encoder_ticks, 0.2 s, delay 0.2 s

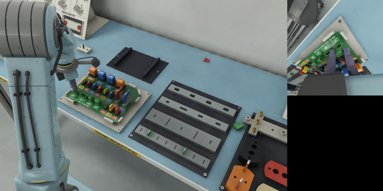R joints -15 20 25 116 -25 55 -120, 400 243 60, -3 -1 -100, 47 88 -2, 20. Torso joints 425. Camera 12 -327 703, 55 39 -74, 53 -84 -5
1879,2279,2336,3372,1759,2672,683,20,425

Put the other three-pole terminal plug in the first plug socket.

1876,2282,2335,3384,1761,2642,700,0,425
